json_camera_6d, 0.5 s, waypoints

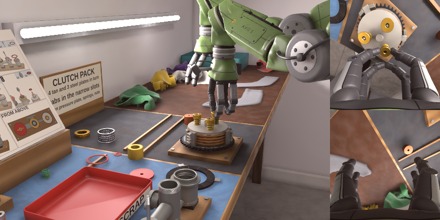R 148 -109 1194, 1 96 29, -81 18 -56, 126, tips 18 -74 147, 18 74 146, -18 74 146, -18 -74 147. L 159 4 955, 1 96 29, -15 -29 95, 17, tips 19 17 146, 18 -16 146, -18 -6 142, -18 6 142. Base. Camera 391, -1 -96 -29
{"right": {"position": [0.148, -0.109, 1.194], "rotation": [0.586, 0.231, -0.777, -0.810, 0.182, -0.557], "gripper": 0.126, "thumb": [0.018, -0.074, 0.147], "index": [0.018, 0.074, 0.146], "middle": [-0.018, 0.074, 0.146], "ring": [-0.018, -0.074, 0.147]}, "left": {"position": [0.159, 0.004, 0.955], "rotation": [-0.988, 0.056, -0.143, -0.153, -0.288, 0.945], "gripper": 0.017, "thumb": [0.019, 0.017, 0.146], "index": [0.018, -0.016, 0.146], "middle": [-0.018, -0.006, 0.142], "ring": [-0.018, 0.006, 0.142]}, "base": [0.000, 0.000, 0.000]}

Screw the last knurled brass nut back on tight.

{"right": {"position": [0.148, -0.109, 1.193], "rotation": [0.586, 0.231, -0.776, -0.810, 0.179, -0.558], "gripper": 0.126, "thumb": [0.018, -0.074, 0.147], "index": [0.018, 0.074, 0.146], "middle": [-0.018, 0.073, 0.147], "ring": [-0.018, -0.074, 0.147]}, "left": {"position": [0.158, 0.005, 0.948], "rotation": [-0.975, -0.055, 0.217, 0.224, -0.290, 0.930], "gripper": 0.020, "thumb": [0.019, 0.018, 0.146], "index": [0.018, -0.017, 0.146], "middle": [-0.018, -0.007, 0.142], "ring": [-0.018, 0.007, 0.142]}, "base": [0.000, 0.000, 0.000]}
